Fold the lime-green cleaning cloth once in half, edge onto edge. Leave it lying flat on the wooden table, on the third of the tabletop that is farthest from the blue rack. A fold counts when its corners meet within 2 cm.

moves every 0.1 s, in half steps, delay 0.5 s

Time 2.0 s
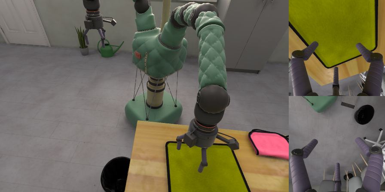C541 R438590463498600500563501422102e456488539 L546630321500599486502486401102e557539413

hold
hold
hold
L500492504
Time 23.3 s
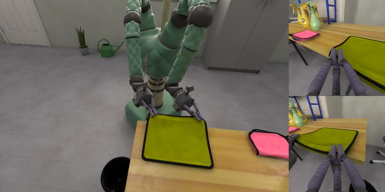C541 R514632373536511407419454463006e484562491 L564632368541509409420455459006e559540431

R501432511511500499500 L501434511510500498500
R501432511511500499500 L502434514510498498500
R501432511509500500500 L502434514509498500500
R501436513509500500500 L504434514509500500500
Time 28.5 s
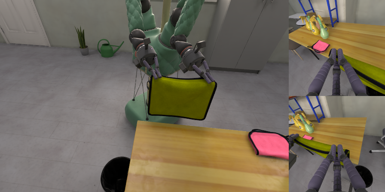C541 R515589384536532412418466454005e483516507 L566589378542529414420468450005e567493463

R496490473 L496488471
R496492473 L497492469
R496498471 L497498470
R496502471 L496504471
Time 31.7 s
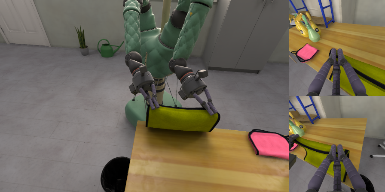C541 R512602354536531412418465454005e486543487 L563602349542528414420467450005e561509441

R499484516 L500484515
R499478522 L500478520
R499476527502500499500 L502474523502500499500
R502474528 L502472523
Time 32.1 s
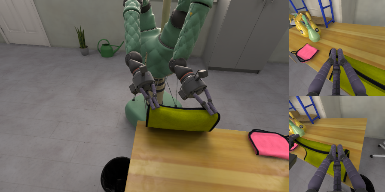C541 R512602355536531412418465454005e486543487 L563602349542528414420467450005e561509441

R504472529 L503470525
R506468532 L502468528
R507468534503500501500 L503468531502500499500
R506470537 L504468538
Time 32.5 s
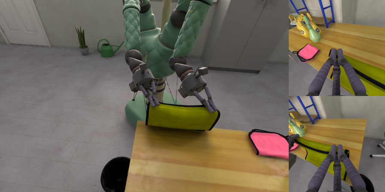C541 R512599357536530412418466454005e485539488 L563599352542528414420467450005e562507443

R505472540 L506470541
R506474541 L506472546
R507472543 L506472546
R506476546 L505478548
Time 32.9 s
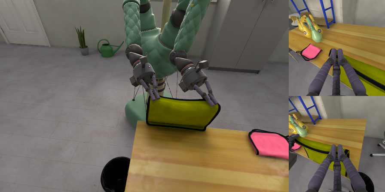C541 R512595361536531412418466454005e485534491 L563595355542529414420468450005e563503446

R505482550 L505482548
R505488550e496468524 L505490548
R507494549 L506494548
R507500543 L507502543
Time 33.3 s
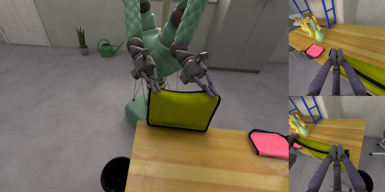C541 R513591368536532412418466454005e484525497 L564590363542529414420468450005e565497454

R506508537 L504508538
R504514527 L504516527
R504518518 L503520516
R502522510 L502522508
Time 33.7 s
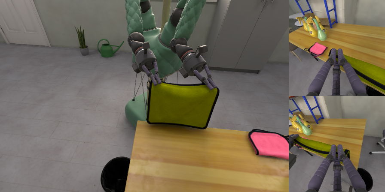C541 R514589376536532412418466454005e484519502 L565589371542529414420468450005e566494459

R500522504 L502522505
R499514503 L502514504
L502506504
hold
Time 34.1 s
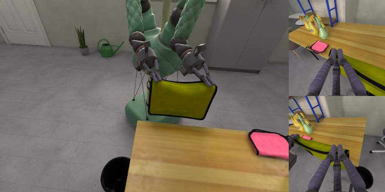C541 R515591381536532412418466454005e483518504 L566591375542529414420468450005e566495460

hold
hold
hold
hold
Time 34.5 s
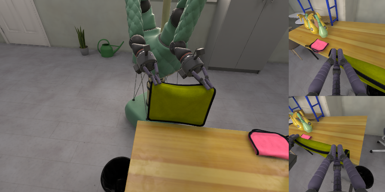C541 R515594381536532412418466454005e483520503 L566595376542529414420469450005e565497457

hold
hold
hold
hold
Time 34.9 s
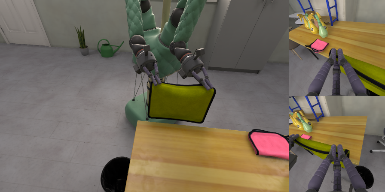C541 R515595381536532412418466454005e483520503 L566595376542529414420468450005e565497457

hold
hold
hold
hold
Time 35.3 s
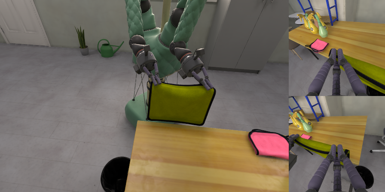C541 R515595381536532412418466454005e483520503 L566595376542529414420468450005e565497457

hold
hold
hold
hold
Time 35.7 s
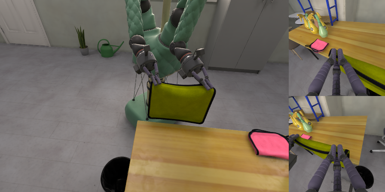C541 R515595381536532412418466454005e483520503 L566595376542529414420468450005e565497457

hold
hold
hold
hold
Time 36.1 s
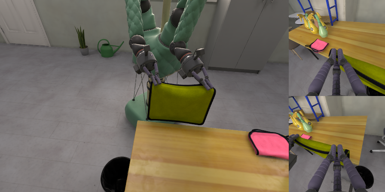C541 R515595381536532412418466454005e483520503 L566595376542529414420468450005e565497457

hold
hold
hold
hold
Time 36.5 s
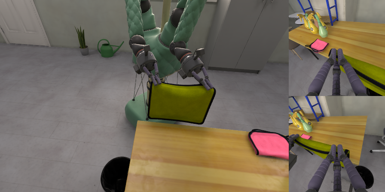C541 R515595381536532412418466454005e483520503 L566595376542529414420468450005e565497457

hold
hold
hold
hold
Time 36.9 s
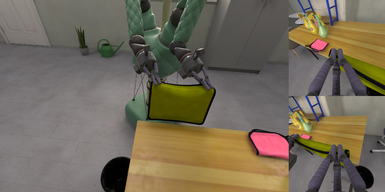C541 R515595381536532412418466454005e483520503 L566595376542529414420468450005e565497457

hold
hold
hold
hold
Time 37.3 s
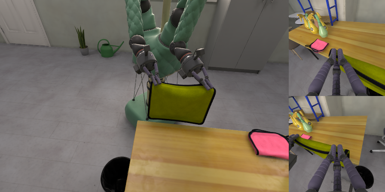C541 R515595381536532412418466454005e483520503 L566595376542529414420468450005e565497457

R498496496 L498496496
R499496489 L497496488
R498496481 L497496479
R495496476 L498496477
R496496473 L499494474
R496496471 L499494474
R497496469 L497494470
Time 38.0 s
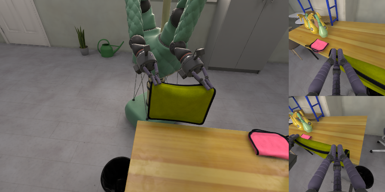C541 R515595381536532412418466454005e483521503 L566595376542529414420468450005e565497457

R495496465 L498496466
R496498462 L496498462
R495498460 L494500459
R495500460 L492502459
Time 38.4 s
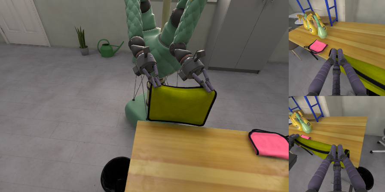C541 R514595377536532413418466454005e483523500 L565595371542529414420468449005e565498455

R495500460 L492502459
R495502460 L493502457
R495504460 L493504457
R495508460497500499500 L497508460498502501500
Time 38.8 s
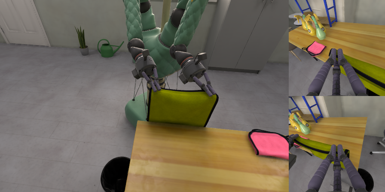C541 R514595371536532413418466454005e484526497 L565595365542529414420468449005e564500452

R496512462 L497510464
R496512462 L497512464
R497512464496500502500 L495514465498500501500
R496512467 L495514465
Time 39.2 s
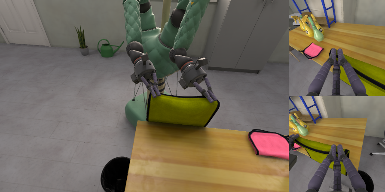C541 R513595363536532413418466454005e484531492 L564596358542529414420468449005e563502448

R497514470 L496514467496500500500
R498514472 L497512469
R499514474497500499500 L496512473
R499512478 L498512477498500501500
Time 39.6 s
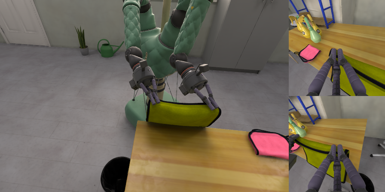C541 R512598356537531412418466454005e485538488 L563598350542529414419468450005e562506443

R499510483 L499512478
R500508485498502501500 L499510483
R500508485 L500508485
R500504491498500501500 L498504492
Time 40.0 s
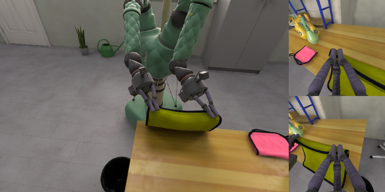C541 R511601350537531412418465454005e486546484 L562601344542527413420467451005e561510439

hold
hold
hold
hold
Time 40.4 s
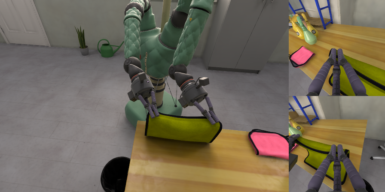C541 R511603345537530412418465454005e488554482 L562604340542527413420467451005e560514436

hold
hold
hold
R500496509
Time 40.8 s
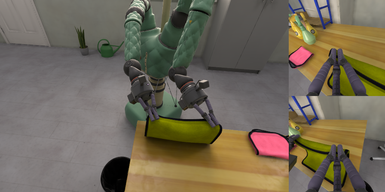C541 R511604343536529412418465455005e488558481 L561605338542527413420466451005e559515435

hold
hold
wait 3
R502502505 L501502502498500501500
R502508504497500499500 L502506499
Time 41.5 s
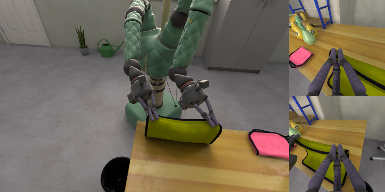C541 R511605344536529412418465455005e488557481 L561605338542527413420466451005e559515435

R501514502 L501512497496500500500
R498518501496500500500 L500514496
R500518500 L498518496
R501522502496500502500 L498520496496500502500
R502524499496502500500 L498524496
R504526498496502500500 L500526496496500500500
R504528498496500500500 L501528497
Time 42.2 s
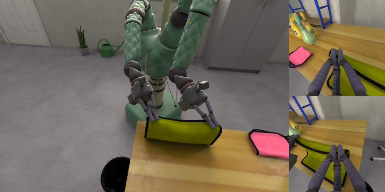C541 R511606343537529412418465455005e489559481 L562606338542526413420466451005e559517434

R503528501 L503530501
R501532506496500502500 L502532504498500501500
R501532511 L502532505496500502500
R502530514e505534506 L502530508
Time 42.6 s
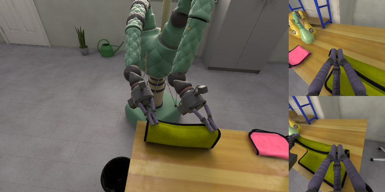C541 R511611342536527411418463456005e490569481 L561611336542524413420464452005e558522431

R504528518496500500500e496500500 L503530512496500500500
R502526523e488480499 L504528518
R500524529e487480501 L504528523
R503522531e492484506 L505526524498500501500
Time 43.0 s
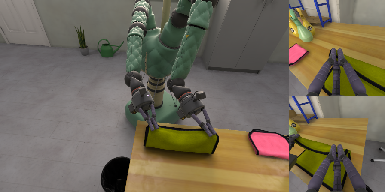C541 R511617341536525410419462456005e492580481 L562617336542523412420464452005e558527428

R504522533498500501500e494490507 L506526528498500501500
R506520532e496492511 L506522528
R505516531e497494508 L506518528
R505518531 L504518527
